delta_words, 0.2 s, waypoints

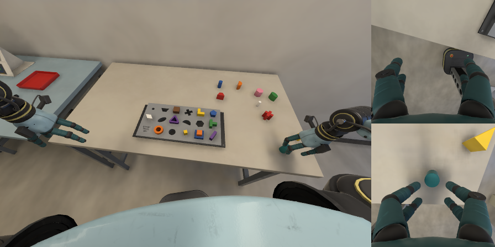R 467 502 202, -1 100 0, 99 1 -11, 46, tips 19 -31 131, 19 32 131, -19 31 131, -19 -31 131. L -436 398 203, 0 100 0, 99 0 13, 112, tips 19 66 131, 19 -66 131, -19 -66 131, -19 66 131. Base. Camera 563, 0 83 55, 100 0 0

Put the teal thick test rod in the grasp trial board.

R down 7 tipaway 0 close 1t500499500i500501500m500500500r500500500 L left 1 B499500500
